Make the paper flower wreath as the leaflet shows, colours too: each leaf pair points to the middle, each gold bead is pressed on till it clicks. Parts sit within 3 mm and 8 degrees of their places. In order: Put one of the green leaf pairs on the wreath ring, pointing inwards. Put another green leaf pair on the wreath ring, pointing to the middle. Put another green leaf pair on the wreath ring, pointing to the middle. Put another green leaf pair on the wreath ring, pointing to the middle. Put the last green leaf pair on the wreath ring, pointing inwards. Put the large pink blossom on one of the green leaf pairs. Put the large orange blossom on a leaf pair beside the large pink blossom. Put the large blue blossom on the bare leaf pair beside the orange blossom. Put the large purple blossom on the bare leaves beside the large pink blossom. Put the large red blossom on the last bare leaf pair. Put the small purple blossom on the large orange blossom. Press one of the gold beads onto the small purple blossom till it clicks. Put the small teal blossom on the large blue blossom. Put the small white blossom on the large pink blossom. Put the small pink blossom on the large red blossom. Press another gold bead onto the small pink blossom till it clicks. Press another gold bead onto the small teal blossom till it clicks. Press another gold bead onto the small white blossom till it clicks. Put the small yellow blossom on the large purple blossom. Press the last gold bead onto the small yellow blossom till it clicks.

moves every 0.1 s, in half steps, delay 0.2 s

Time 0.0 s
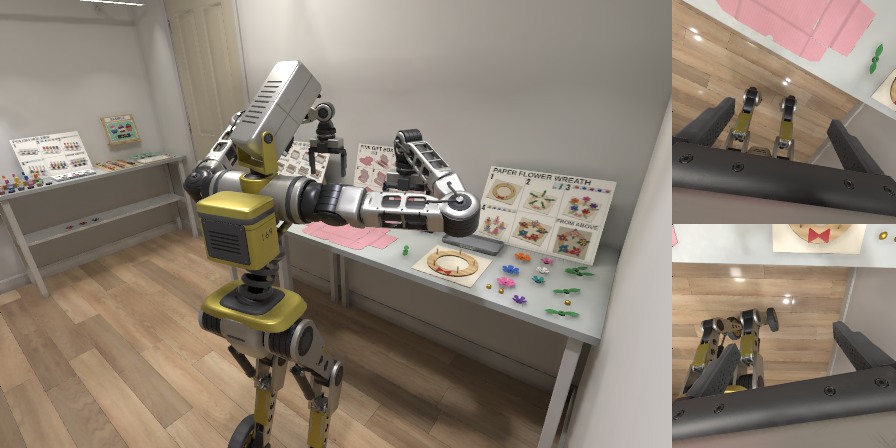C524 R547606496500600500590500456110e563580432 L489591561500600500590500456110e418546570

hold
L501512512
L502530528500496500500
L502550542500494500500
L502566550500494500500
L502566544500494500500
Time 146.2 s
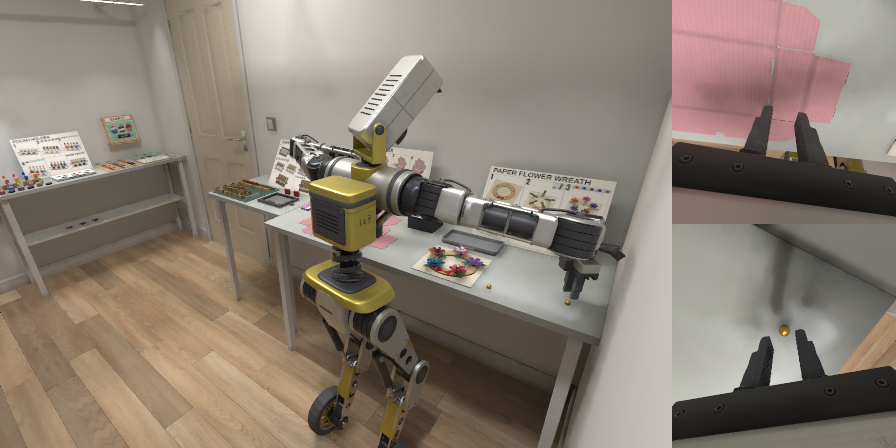C524 R662660463500600500492500400027e615586411 L528642589500600500571500429027e461575612

R498516500
R498530500
R498530500
R500522502
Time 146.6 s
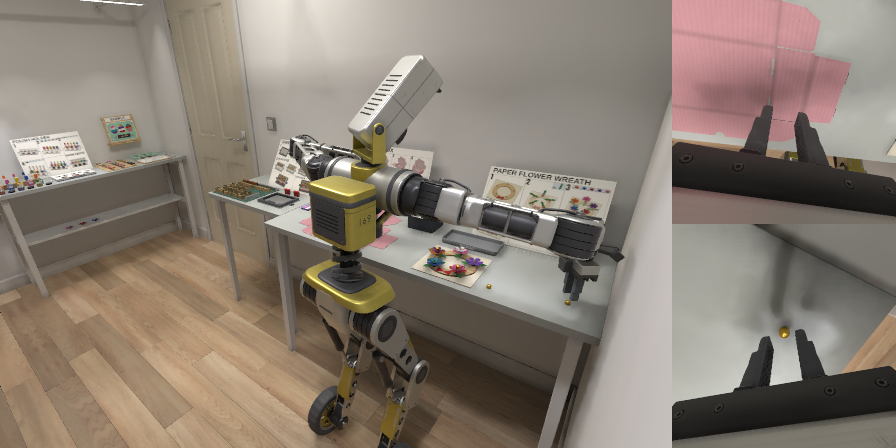C524 R662663463500600500492500400027e615586411 L528642589500600500571500429027e461575612

R500514500
R500508500
hold
hold
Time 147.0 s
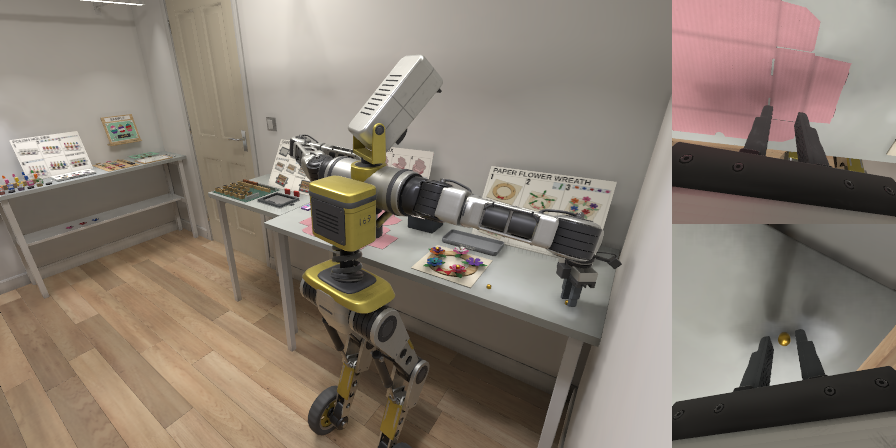C524 R662667463500600500492500400027e616587412 L528642589500600500571500429027e461575612

R500500500500500500480
hold
hold
hold
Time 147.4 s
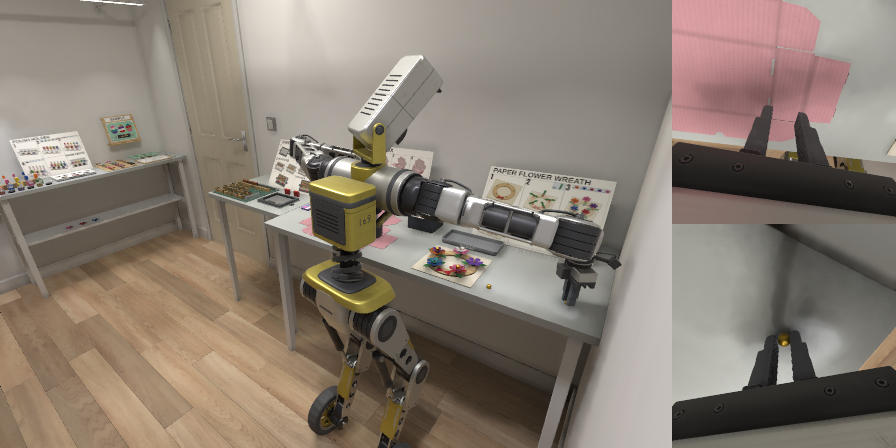C524 R662667463500600500492500400014e616587412 L528642589500600500571500429027e461575612

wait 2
R500478502
R497454506
R480444528
R462448553
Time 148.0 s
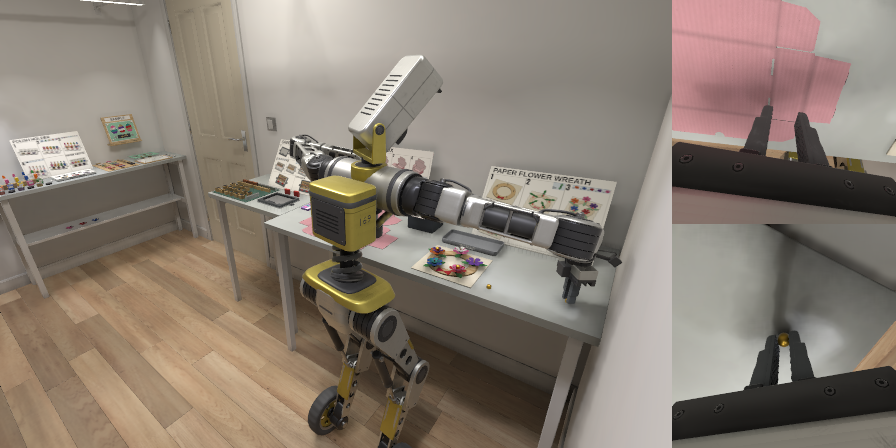C524 R662664463500600500492500400013e616587412 L528642589500600500571500429027e461575612

R450464572e515496517
R438484579e522500528
R431496582
R428500580
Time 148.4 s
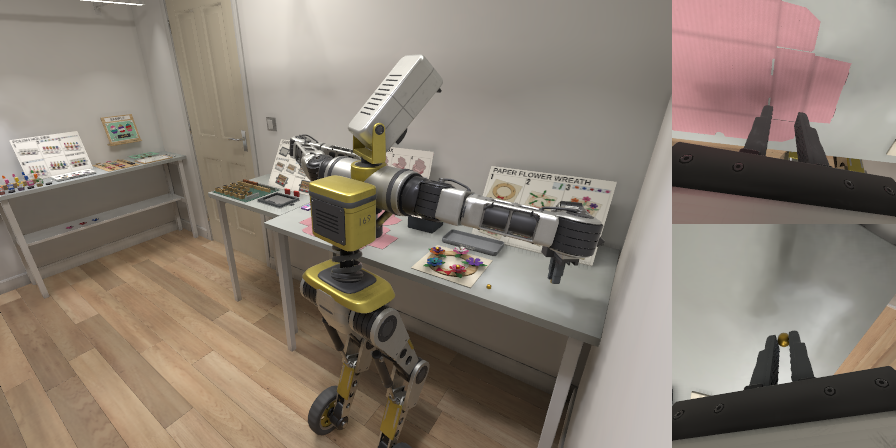C524 R653654475501600500492500400013e617586413 L528642589500600500571500429027e461575612

R424502577
R420502573
R417500569
R415500565
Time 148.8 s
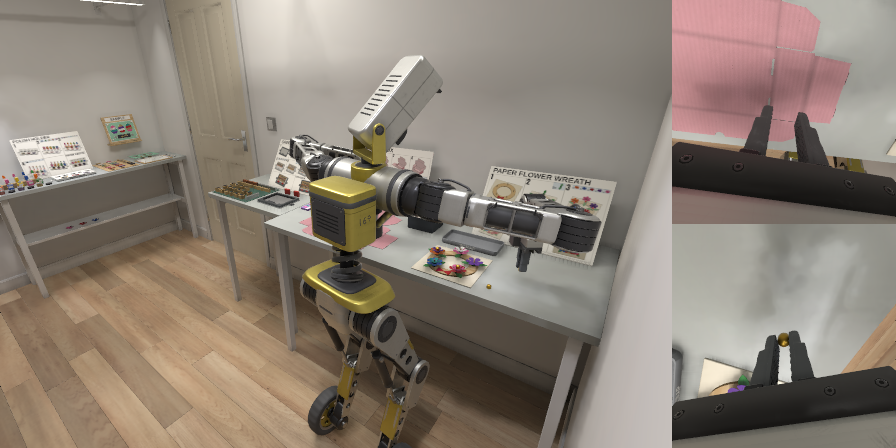C524 R636654492501600500492500400013e622588421 L528642589500600500571500429027e461576612

R411500562
R408500556e522512566
R406500550
R404500548
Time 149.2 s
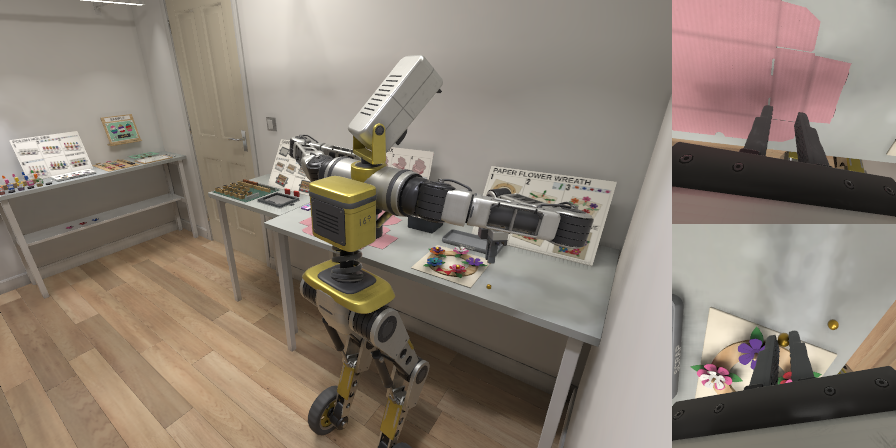C524 R617654506501600500492500400013e627592433 L528642589500600500571500429027e461576612

R401502542
R401502536
R406502528
R418504523
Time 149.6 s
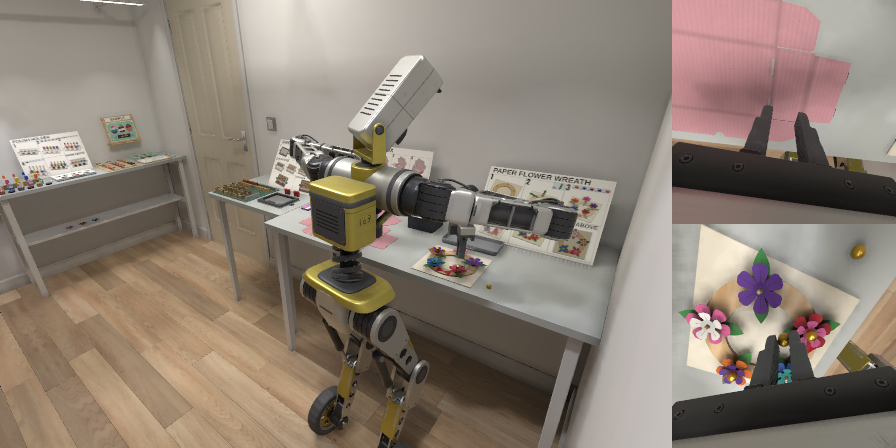C524 R596655516501600500492500400013e631596451 L528642589500600500571500429027e461575612

R439508517
R461510511
R480508504
hold
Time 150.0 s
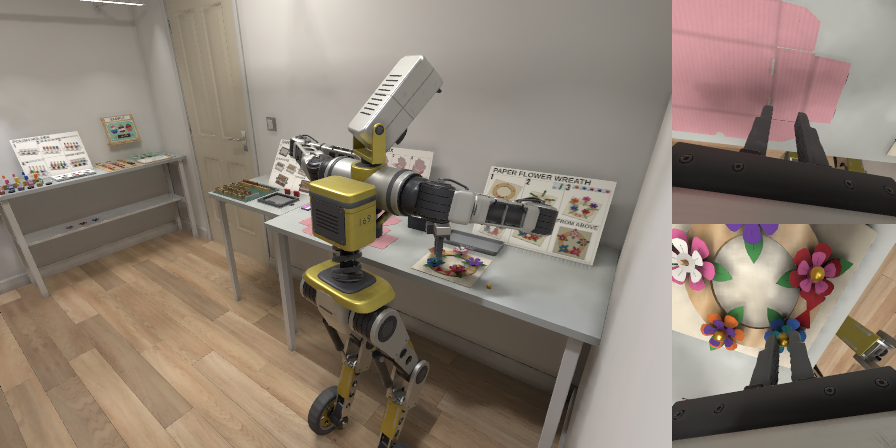C524 R580656521501600500492500400013e629601467 L528642589500600500571500429027e461575612

R500500500
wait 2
R502504500
R502508498
R502510498
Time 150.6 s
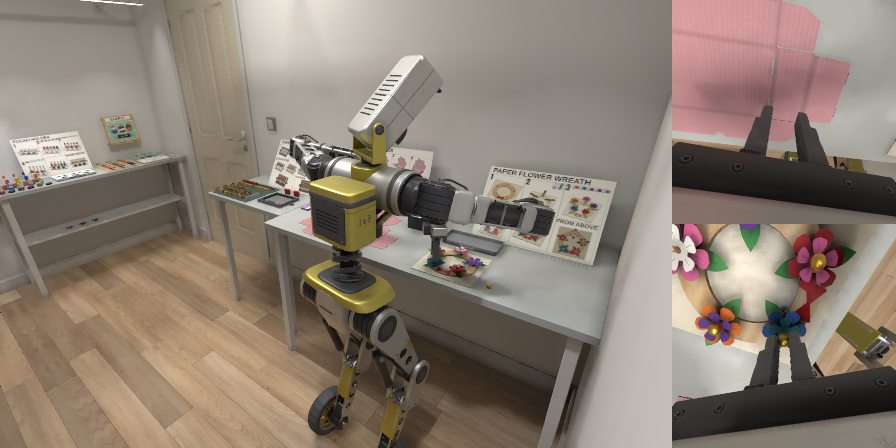C524 R578656521500600500492500400013e629602469 L528642589500600500571500429027e461575612

R500510500
R500510500
R500510500
R500510500
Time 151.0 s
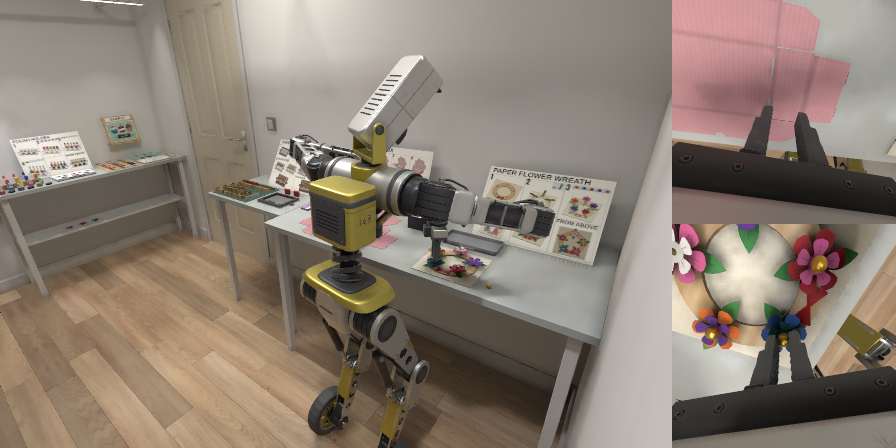C524 R579658521500600500492500400013e628603468 L528642589500600500571500429027e461575612

R500510500
hold
R500500500
hold
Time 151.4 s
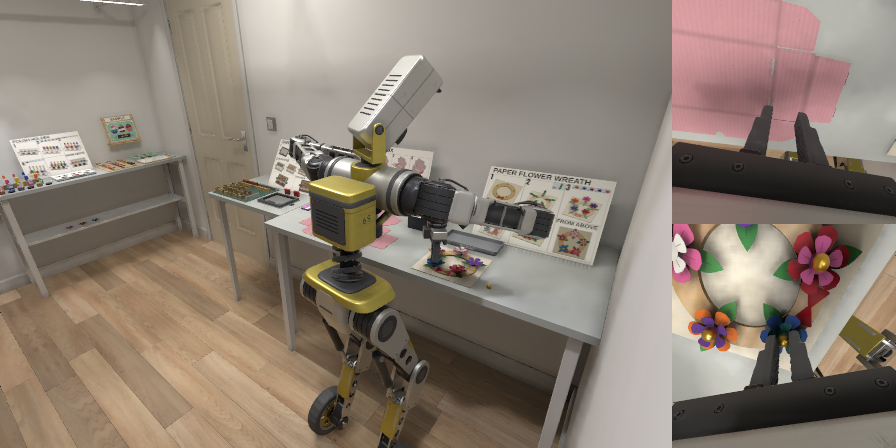C524 R579660521500600500492500400013e628604468 L528642589500600500571500429027e461575612

hold
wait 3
R500500500500500500514
hold
hold
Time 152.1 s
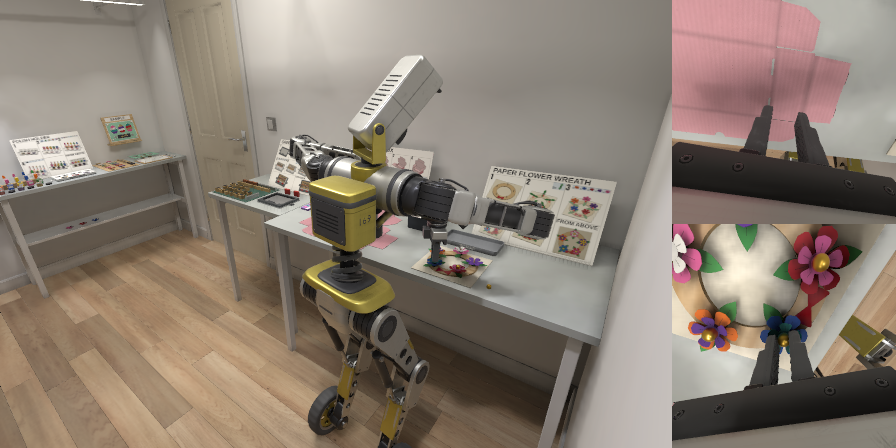C524 R579660521500600500492500400013e628604468 L528642589500600500571500429027e461575612

hold
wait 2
R502478500 L488504519
R504454500 L473508540
R508432499500504500500 L459510562
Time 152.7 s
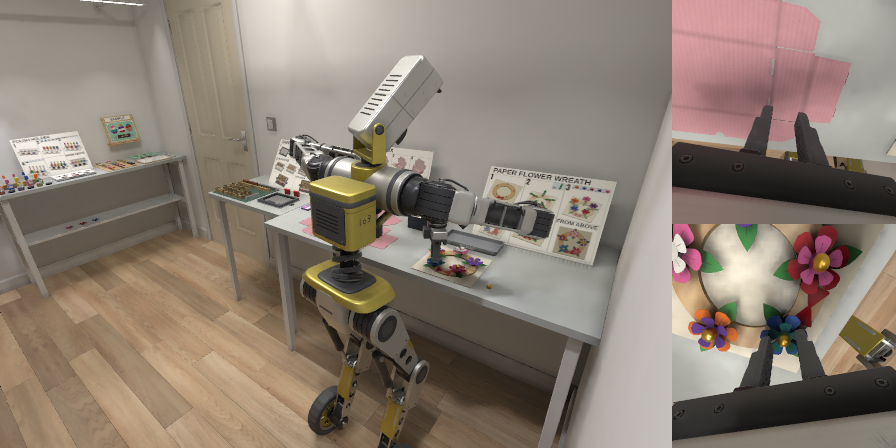C524 R579660521500600500492500400027e628604468 L528642589500600500571500429027e461575612

R516418499500506500500 L450514576
R532414495500510500500 L445516583
R549422488498512500500 L443516587
R571446480498514500500 L443516589
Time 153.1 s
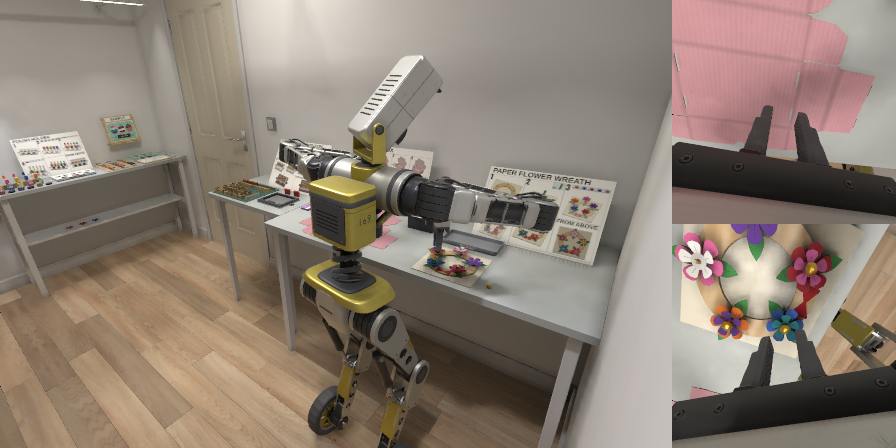C524 R581646521500600501490501401027e630597468 L520644601500600500571500429027e449579607

R588472471500514500500 L443518589
R593490460500514500500 L443520589
R588498452498514500500 L443520589
R584500445498514500500 L443520587
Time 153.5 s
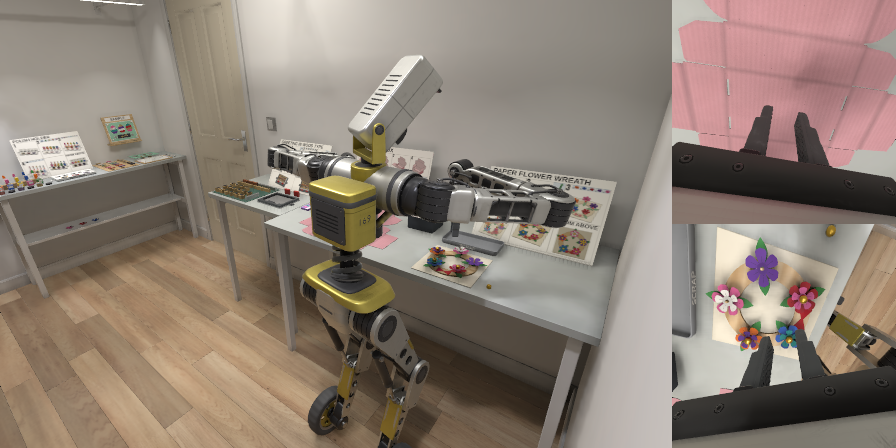C524 R595634516500600500480500402027e632589455 L507648620500600500571500429027e439582601

R579502437500514500500 L443522587
R570502428500514498500 L443524587
R564500422500514498500 L445524587
R557498417500512500500 L450524578
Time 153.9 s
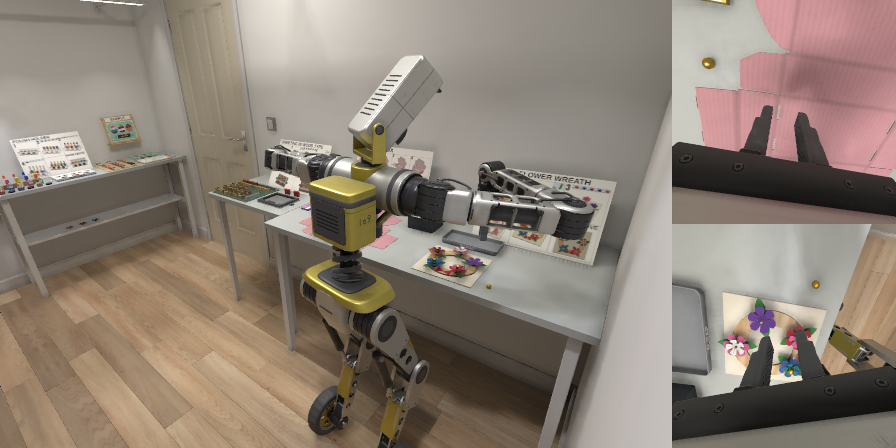C524 R614633505499600500469500405027e628587434 L494653640500600500571500429027e437583599

R549500414500512500500 L458524568
R537500417498514498500 L468520553
R528500425498514498500 L481516536
R519500442500512500500 L492508519
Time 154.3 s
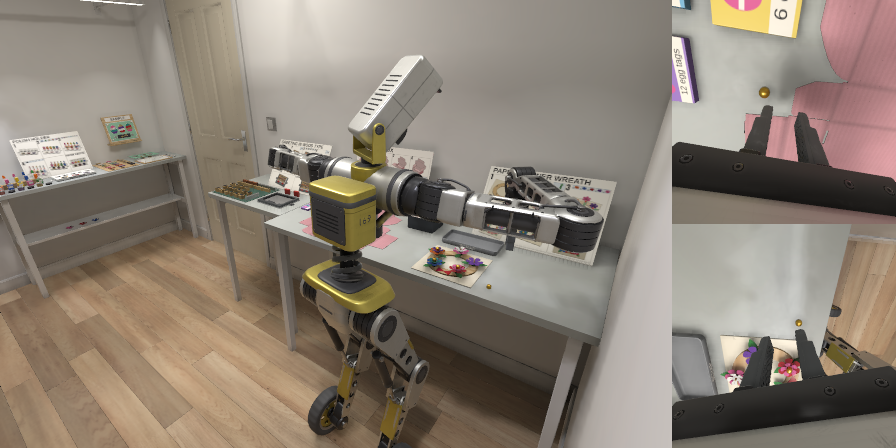C524 R626633487500600500460500408027e618584415 L483658657500600500571500429027e441583602

R513500459500508500500 L497502506
R506500479
hold
hold
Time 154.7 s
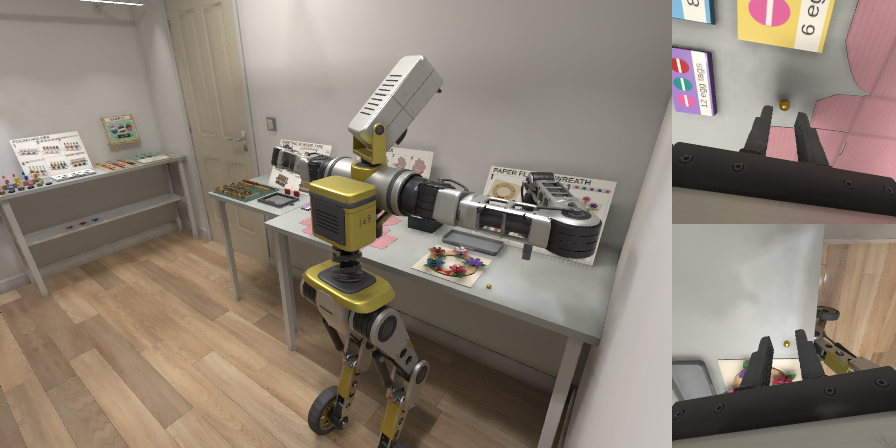C524 R631633473500600500452500412027e609581405 L480660662500600500571500429027e443583604

L502516500
L502530500
L500530500
L500522500
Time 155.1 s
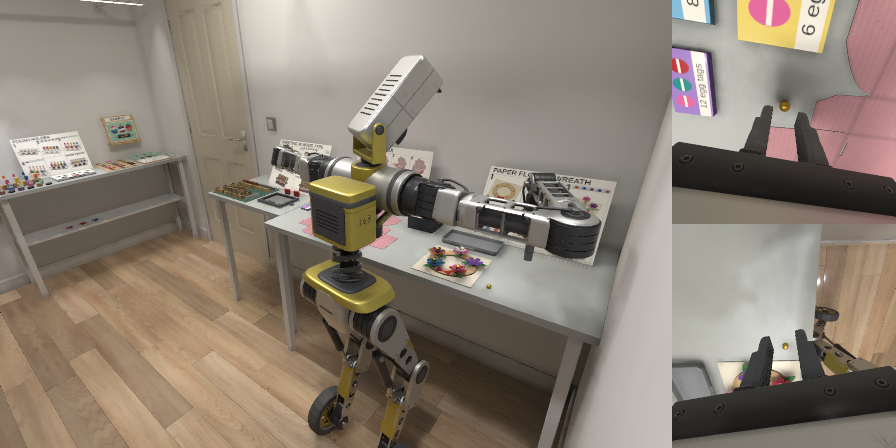C524 R631633473500600500452500412027e609581404 L480661662500600500571500429027e443583604

L500514500
L500508500
L500504500
hold
